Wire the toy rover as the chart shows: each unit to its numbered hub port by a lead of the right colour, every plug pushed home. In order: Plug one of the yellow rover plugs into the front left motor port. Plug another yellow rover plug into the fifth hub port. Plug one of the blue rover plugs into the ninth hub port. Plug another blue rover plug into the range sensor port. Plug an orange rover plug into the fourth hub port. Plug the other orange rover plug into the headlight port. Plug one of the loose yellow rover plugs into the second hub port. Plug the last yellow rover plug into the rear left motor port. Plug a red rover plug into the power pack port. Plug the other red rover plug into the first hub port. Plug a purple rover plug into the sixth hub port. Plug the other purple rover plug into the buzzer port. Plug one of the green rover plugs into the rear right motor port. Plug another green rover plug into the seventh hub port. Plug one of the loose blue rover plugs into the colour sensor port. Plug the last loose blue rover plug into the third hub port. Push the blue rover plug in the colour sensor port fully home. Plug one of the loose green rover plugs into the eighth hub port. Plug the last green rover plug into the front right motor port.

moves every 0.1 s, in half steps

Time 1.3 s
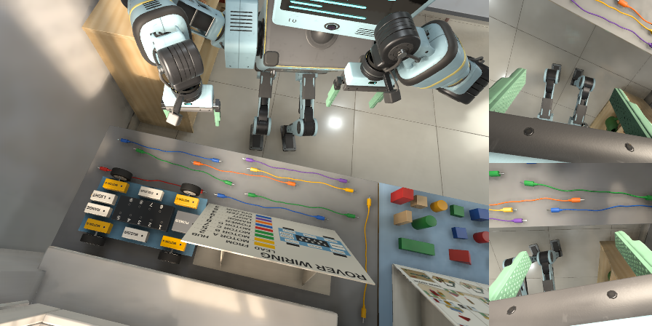C567 R473652345500600500400500501110e441610414 L579643356501600500400501501110e647624364

hold
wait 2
R498498500498500498500
R494496501498502498500
R492494502495504497500e496498513
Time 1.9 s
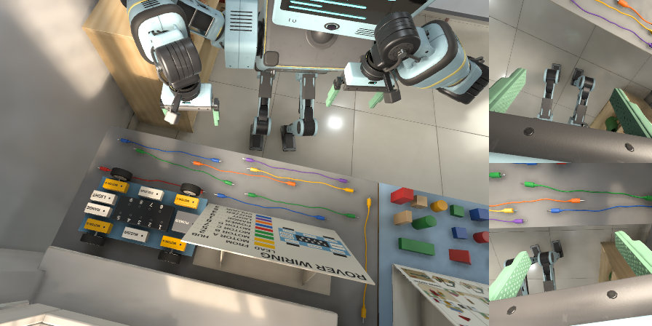C567 R472651345501600499400501502110e441610415 L579643356501600500400501501110e647624364

R492494502493504497500e495498517
R490492502493502495500e493500518
R488490502493504495500e492502520
R486488503491504494500e492504524
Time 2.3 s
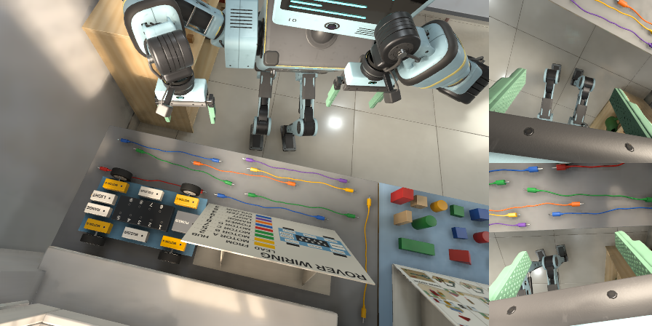C567 R470650345504600494400504505110e439610419 L579643356500600500400500501110e647624364

R486488503490504492500e491506526
R484488503488506492500e489506529
R482486503488506492500e488506531
R483486505488506490500e486510531
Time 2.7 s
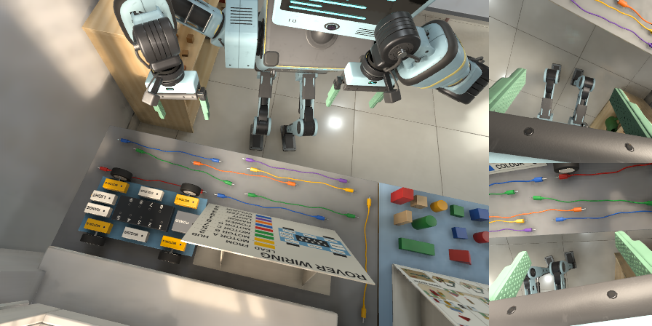C567 R467647346509598485401511508110e437612425 L579643356500600500400500501110e647624364

R483486505486506489500e485512536
R482486503484506489500e487514535
R482484503484506489500e487518535
R480484504483504487500e485520536
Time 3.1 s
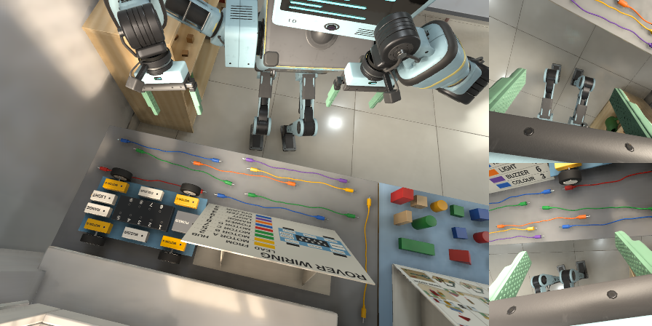C567 R462643347518594471403522510110e434615433 L579643356500600500400500501110e647624364

R482484503481504485500e483522536
R484484503481506485500e485526536
R486484503480504483500e484530534
R486482501480504483500e484532532
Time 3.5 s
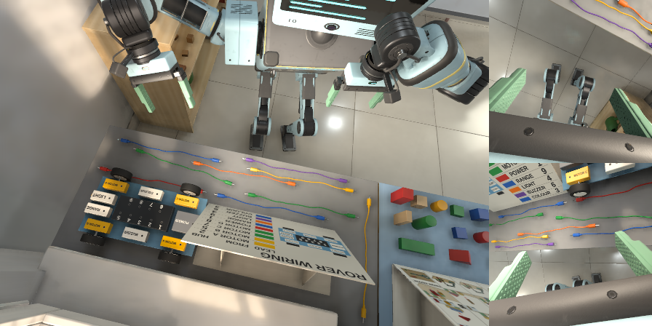C567 R459639348528586457407536509110e430621441 L579643356500600500400500501110e647624364

R488482500478504482500e483534530
R492482500478502482500e483538528
R493482497478500482500e484540523
R495482497478500480500e485542519
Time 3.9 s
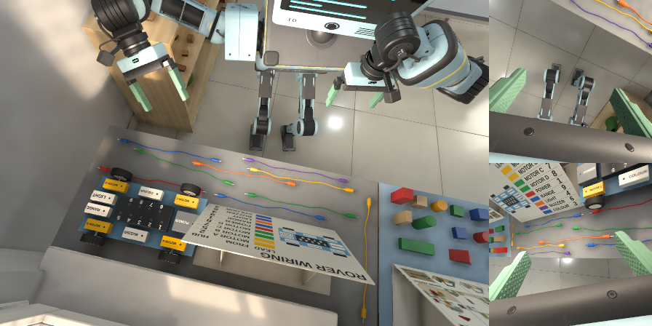C567 R457636347538574445412548504110e426629447 L579643356500600500400500501110e647624364

R499478494478500480500e485546515
R503476493476498480500e485544509
R507476493476498480500
R511474492476496480500
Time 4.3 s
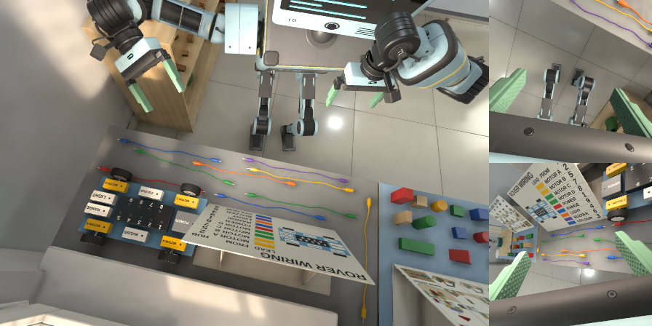C567 R458630346550554432422562492110e423639449 L579643356500600500400500501110e647624364

R514472489478494480500
R518468488478494482500e490540490
R522466489476494482500e491540485
R527462491476492482500e492536479
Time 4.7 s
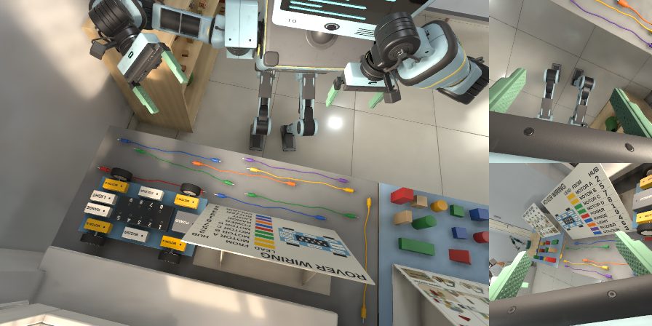C567 R461624344559536427431569479110e421648447 L579643356500600500400500501110e647624364

R531460492476492482500e493532475
R535456493476492482500e495526473
R538454495478490484500e495524473
R540454496479488486500e496518468
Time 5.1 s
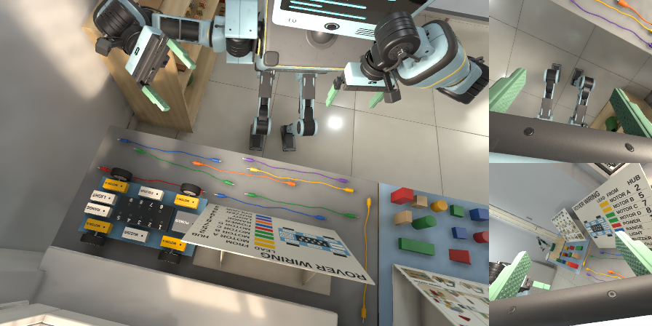C567 R470613342568513428444572460110e419654441 L579643356501600500400501501110e647624364

R546456495483488485500e497512464
R555466489496486478500e499510451
R563488479523480471500e501508433
R566516473547478470500e506500427 Le502498502
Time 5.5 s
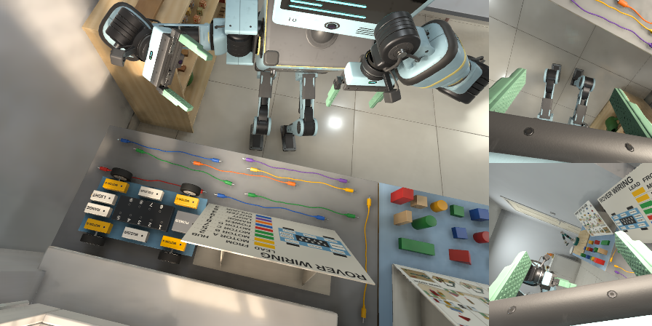C567 R481608340576503436460581457110e419657430 L579643357501600500400501501110e647624364

R561534470558482474500e509496433
R556540475561486480500e511494441 Le498500500
R552546475564488483500e513494442
R549544480562490486500e512492445
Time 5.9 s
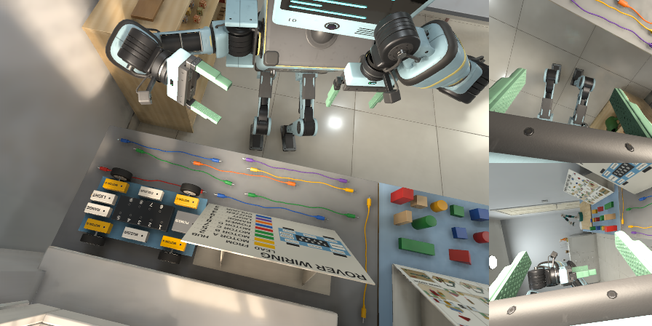C567 R494616334585517450478598496110e422656416 L579643356501600500400501501110e647624364

R548544483561492490500e514490448
R546542487560496492500e517488452
R547540489558498497500
R545540491557500499500
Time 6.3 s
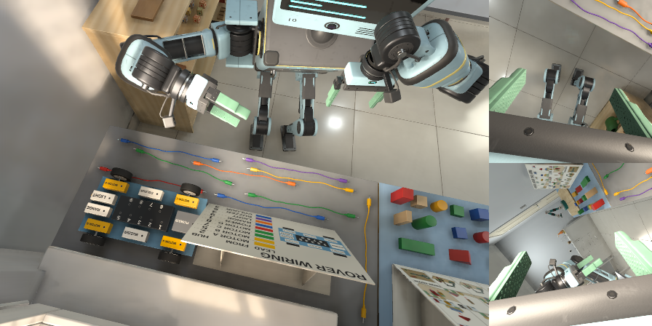C567 R506627331588534467483588544110e426653405 L579643357501600500400501501110e647624364

R541538492555502501500
R538536495551502502500
R536534497548504505500
R535532499546506507500
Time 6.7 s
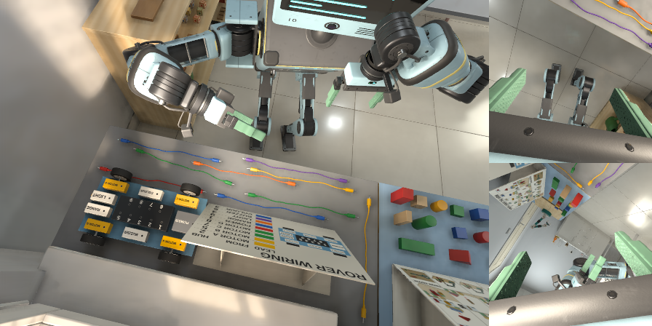C567 R514635330586547481482564575110e431651396 L579643356501600500400501501110e647624364

R533530500542508508500
R529528500541508510500
R527526503537508511500
R525524501533508510500
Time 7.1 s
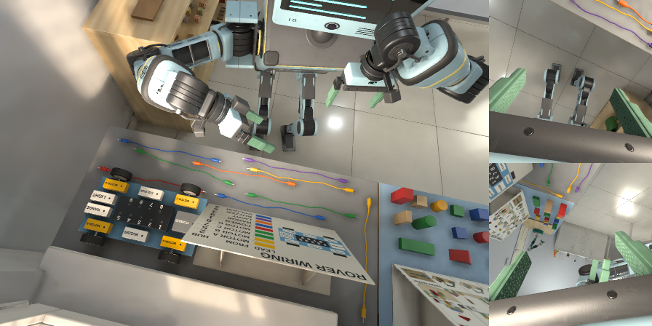C567 R521641330581558491484537592110e436648389 L579643356501600500400501501110e647624364

R521522502531508510500
R517520503529508511500
R517518503525508511500
R515516503522508510500
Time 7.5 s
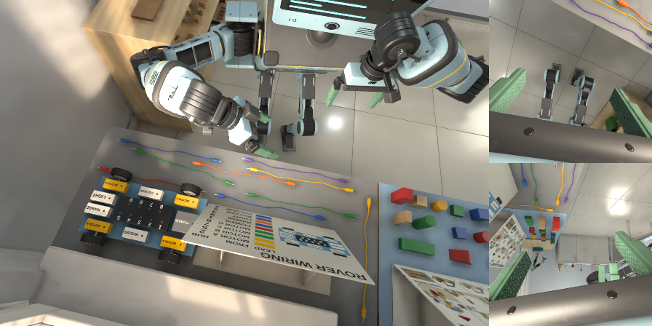C567 R525645331576565499487515598110e440646384 L579643356501600500400501501110e647624364

R511514504518508509500
R509512502516506507500
R509510502514504507500
R506508501511504506500
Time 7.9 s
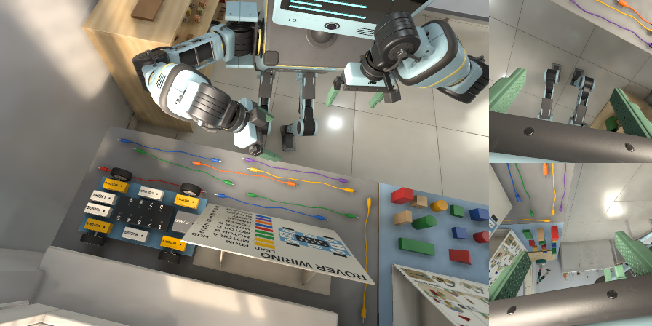C567 R527648332572569504491503600110e442644382 L579643356501600500400501501110e647624364

R506506501507504505500
R504504501505502503500
hold
hold
hold
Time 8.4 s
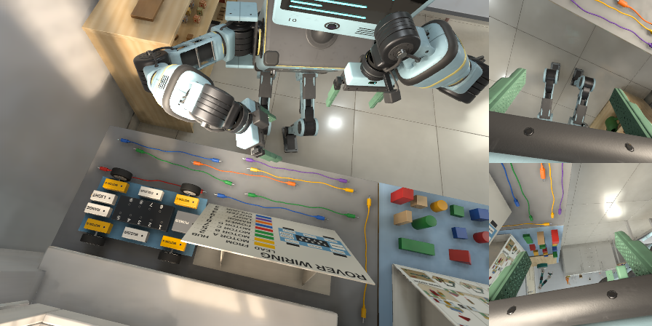C567 R527648332571571505493500600110e444643381 L579643356501600500400501501110e647624364

B502502500
B506506499
B512512498
B517518497
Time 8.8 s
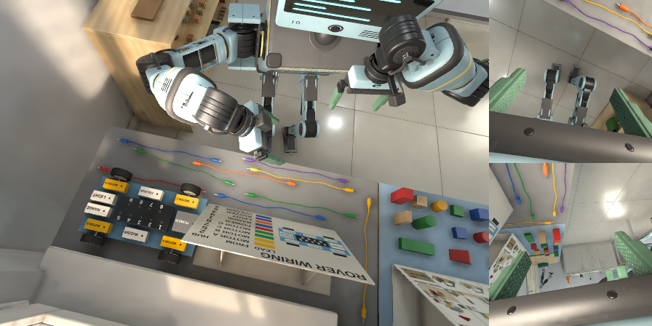C567 R529648330571570505493500600110e446643379 L581643354501600500400501501110e649624361

B522524496
B527528495
B530531494
B532533494
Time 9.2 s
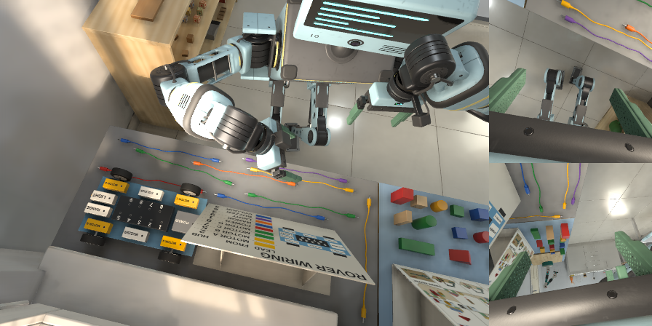C567 R541648317571571504495500600110e456643369 L593643340501600500400501503110e659624349

B533534494
B533534494
B531533495
B529530495
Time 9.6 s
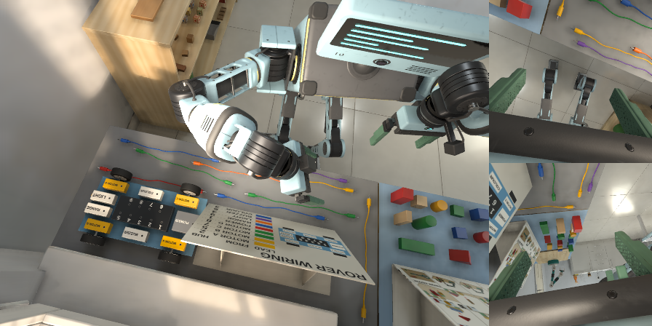C567 R553648302571571503496500600110e470643356 L606643325500600500400500505110e672624332

B526527495
B522522496
R498500500 B517517497
B511512498
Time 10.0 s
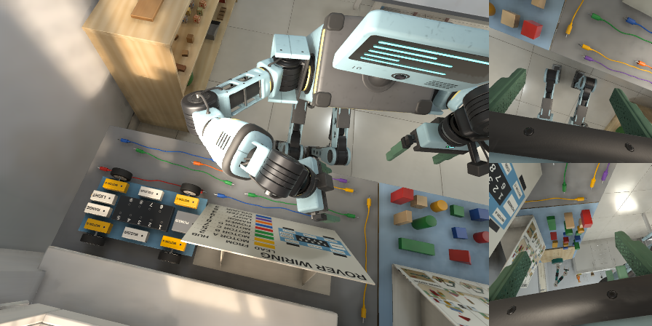C567 R560648293571571502498500600110e478643347 L613643315500600500400500506110e681624321

B506506499
hold
hold
hold
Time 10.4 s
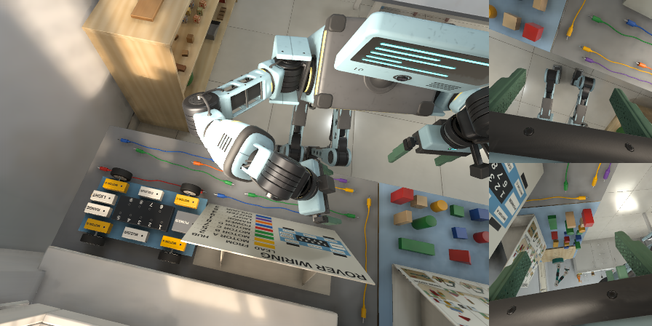C567 R561648293571571502498500600110e480643346 L614643315501600500400501506110e682624319

hold
hold
hold
R502502500500498500460 L502500500498500500460
R517508503500492500460 L517506493494502501460
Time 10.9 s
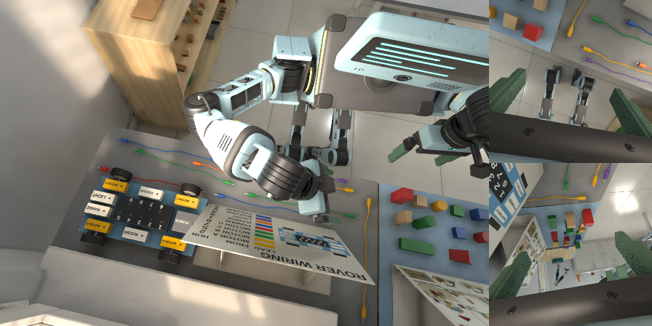C567 R561648293571571502497500600108e480644346 L614643315500600499400500506105e682624319

R534514506500486500460 L538512484486506503460
R556524507500476500460 L562518475478510504500
R571532510500468500460 L580524470471514506500e601514529
R580538511500464500468 L590526468467516507500e614516543
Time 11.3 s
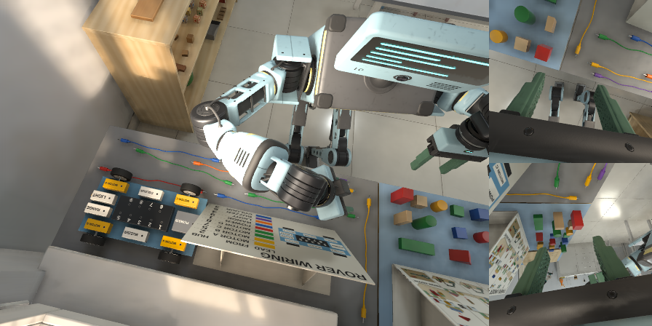C567 R572654294569571514480500598050e486645339 L626647310497599484401499513065e697627322

R580536511500462500500 L592524470467516507500e610536544
R578538511500462500500 L590526468469514506500e603550545
R577542509500464500500 L585524467469514506500e598552554
R573548508500464500500 L574520473471512506500
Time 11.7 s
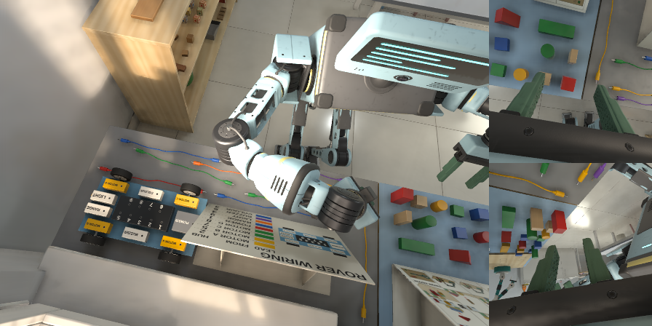C567 R589662297562571534453500588032e501648327 L646653303489591460403499525065e721637333

R567554509500462500500 L559516480476510505500
R563560510500462500500 L534508487486506501500
R561562508500464500500 L513504493
R557562509500466500500e577522477 L502500498500500500500
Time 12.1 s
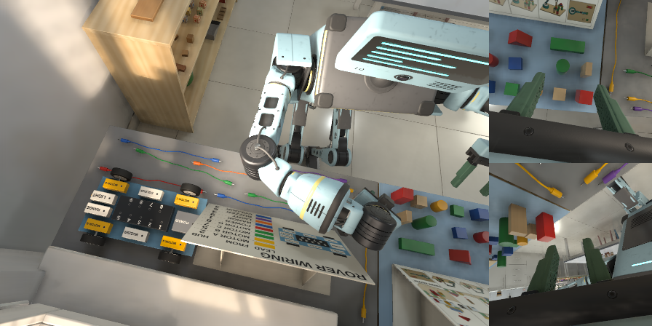C567 R604675299550570550429500571032e519655319 L655655300485586450405501530065e730643341

R551564510500470500500 L500500500
R539570513500480500500
R525574511500490500500
R514558509
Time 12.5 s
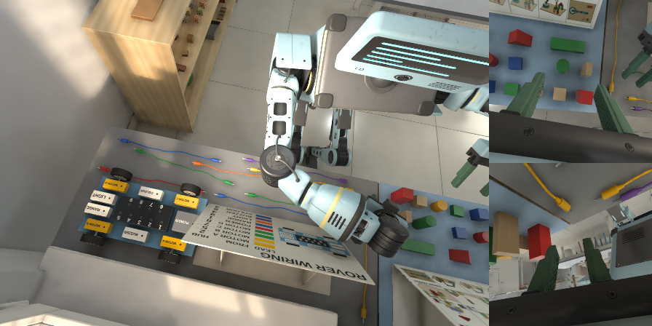C567 R613690301541570558419499558032e530662317 L655655300485586451405501530065e730643341

R507534507
R503516504
hold
hold
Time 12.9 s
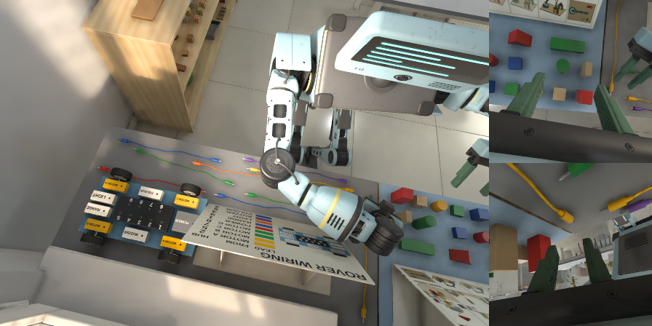C567 R614695302541570558419500558032e530665317 L655655300485586451405501530065e730643341

hold
R503516504
R506534509
R507552513498500500500e494520501
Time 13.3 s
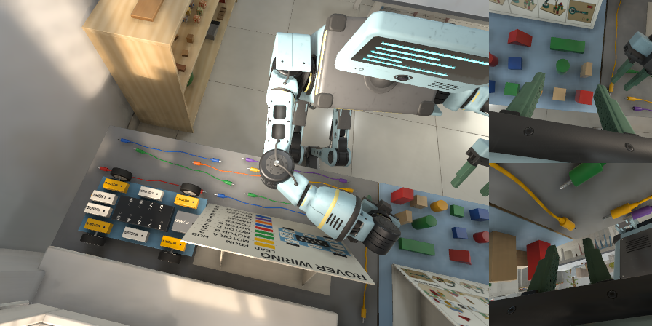C567 R614700304541570558419500558032e530667317 L655655300485586451405501530065e730643341

R507558513e496520501
R504542509
R503522506
R500510502
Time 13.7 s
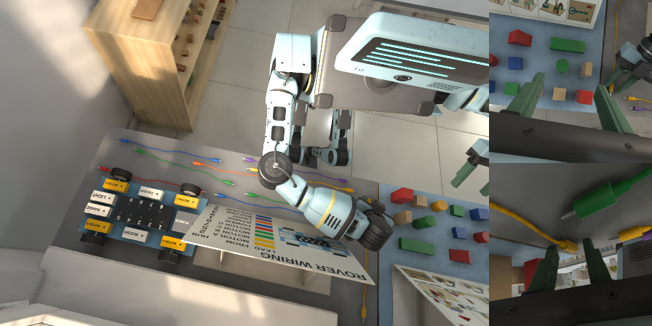C567 R615708305541571557419500558032e529670317 L655655300485586451405501530065e730643341

R500504500
hold
R500500500500500500467
hold
hold
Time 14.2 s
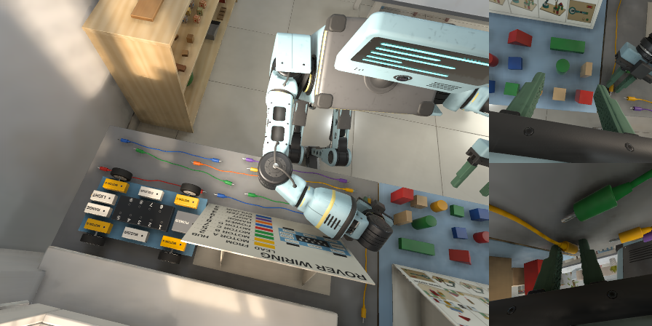C567 R615709305541571557419500558023e529671317 L655655300485586451405501530065e730643341

hold
R500498500
R498486498
R495468495500502500500
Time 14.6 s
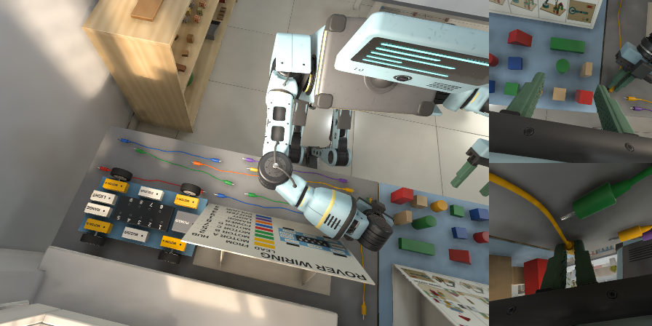C567 R615707305541571557419500558012e529670317 L655655300485586451405501530065e730643341

R491444496498506502500
R487424498499512504500
R485410505497522505500
R482406512495528507500e451436512
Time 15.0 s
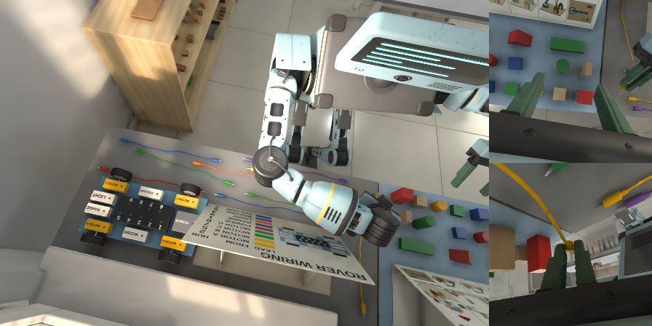C567 R613692305545573552425499566012e524662318 L655655300485586451405501530065e730643341

R480402514493530507500e449428518
R481402516495532507500e453430521
R480404514495532507500
R480404514495530507500
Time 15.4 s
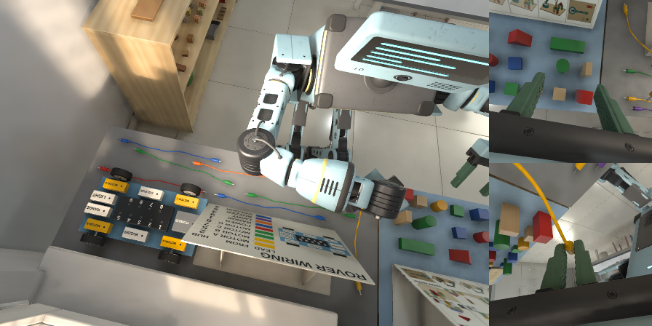C567 R608670308551578536443499582012e514646322 L655655300485586451405501530065e730643341

R480404514495530507500
R478410512495528507500 L496500501
R479424506495522507500 L483506505500502500500
R480442502497514505500e490456522 L465516509500504500500
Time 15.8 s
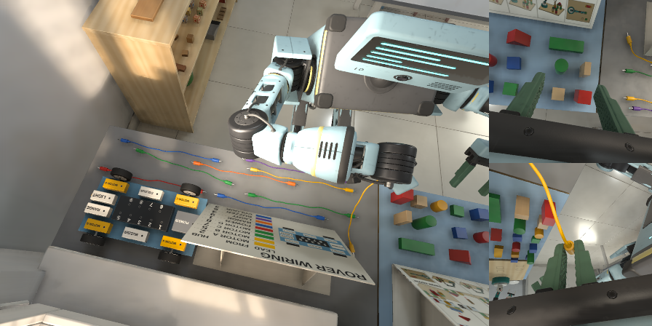C567 R604651311553582522462500592012e509633328 L653655300485586451405501530065e729643340

R481456496 L442526515500508500500
R480466492 L423532521500510500500
R480470492e500500500 L417534522500510500500e448488455
R480468494e501508496 L417534522500510500500
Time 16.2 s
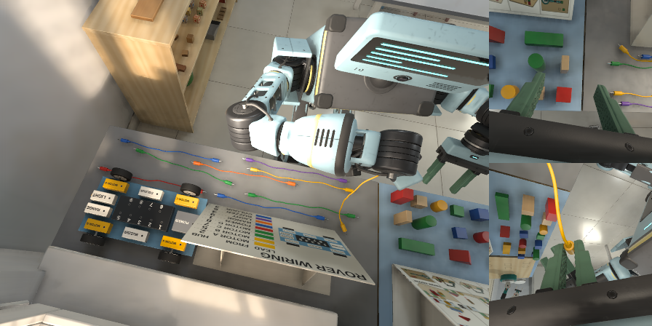C567 R599642309553582521464500593012e508630330 L638662304482586452407501536065e720642331

R485466495 L415532525500512500500
R491464496 L416534527500512502500
R495456497500500500500 L416534527500510502500
R498446498501500496500 L416532527500510500500
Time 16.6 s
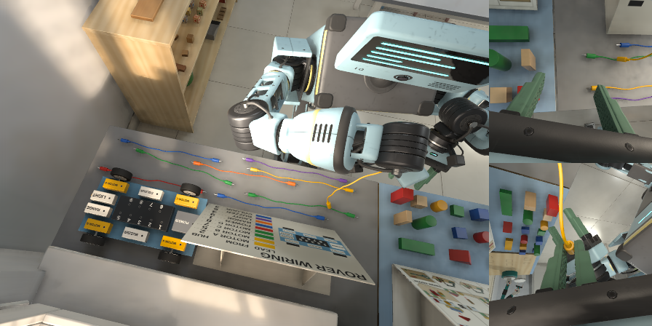C567 R597635309553582521464500593012e510627330 L621669309478586453410500543065e705640321

R502430500502500491500 L415534525500512500500
R504416501504500487500 L417534522500512500500e421500471
R504406501507500484500e532484498 L419534522500510502500e422500477
R502406502507500482500 L423530521500510502500
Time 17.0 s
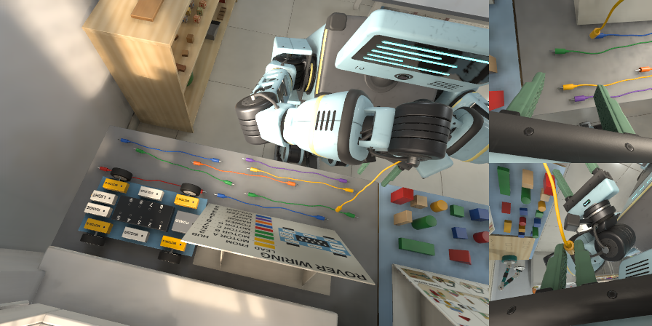C567 R597615309560576523464500593012e516622330 L600677315474586455414501551065e687640314

R502430500506500487500 L442522515500508500500
R503452504502500491500 L463512511
R505478503501500496500 L483508507500502500500
R502494500
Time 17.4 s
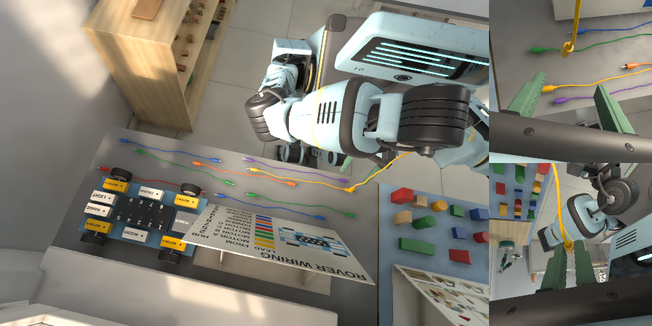C567 R598604309565571526464500593012e520619331 L591681317473586456416501554065e677641312

hold
hold
hold
hold
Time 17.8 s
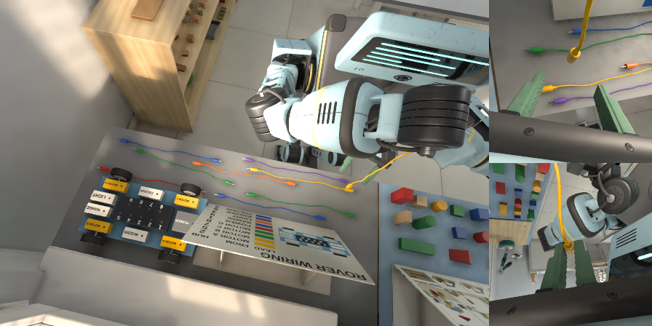C567 R598604309566571526464500593012e520619331 L591681317473586457416501554065e677641312

hold
hold
hold
hold
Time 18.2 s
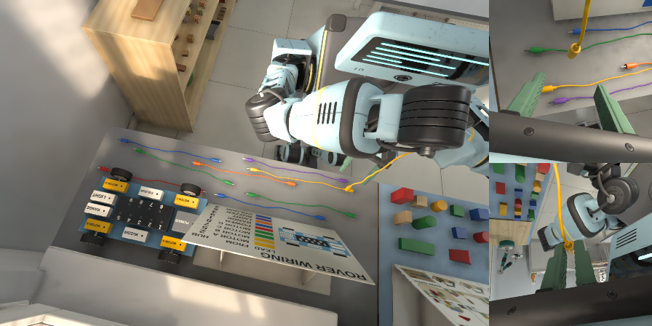C567 R598604309565571526464500593012e520619331 L591681317473586457416501554065e677641312

hold
hold
hold
hold
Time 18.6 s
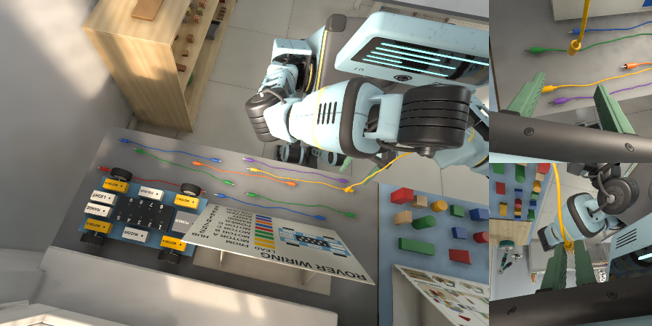C567 R598604309565571526464500593012e520619331 L591681317473586457416501554065e677641312

hold
hold
hold
hold
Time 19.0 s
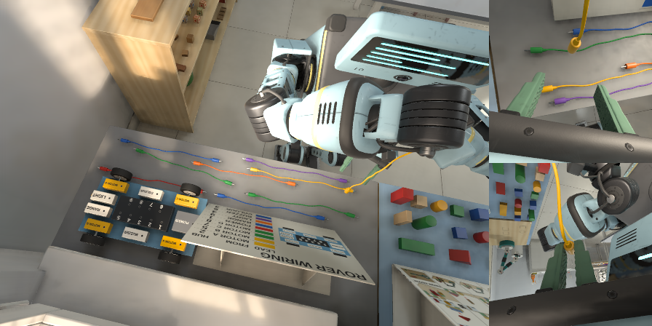C567 R598604309565571526464500593012e520619331 L591681317473586457416501554065e677641312

hold
hold
hold
hold
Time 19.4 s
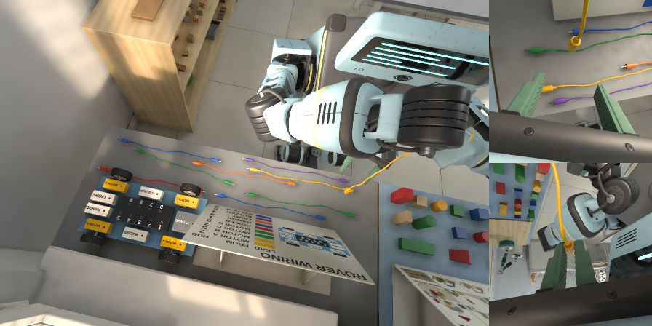C567 R598604309565571526464500593012e520619331 L591681317473586457416501554065e677641312

hold
hold
hold
L496500491500500498471
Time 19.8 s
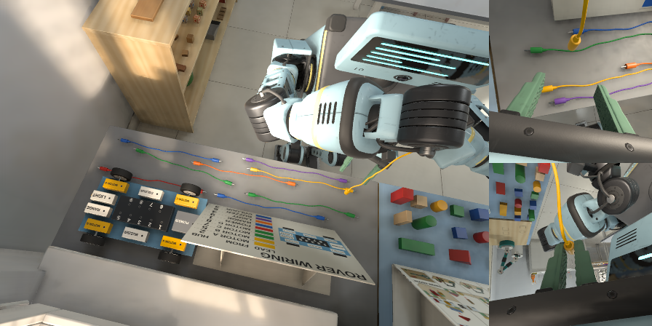C567 R598604309565571526464500593012e520619331 L591681317473586457416501554065e677641312

L489500478497500496500
L485502464496500493500
L481502457496500491500
L479502457496500493500
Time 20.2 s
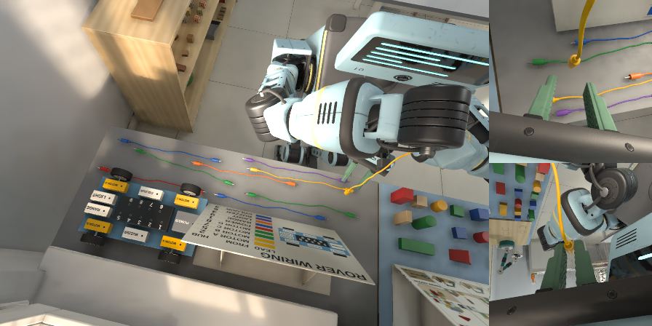C567 R598604309565571526464500593012e520619331 L588681310477586455416506554036e674641311

L481502465
L486500478
L492500489500500500500
L497500494
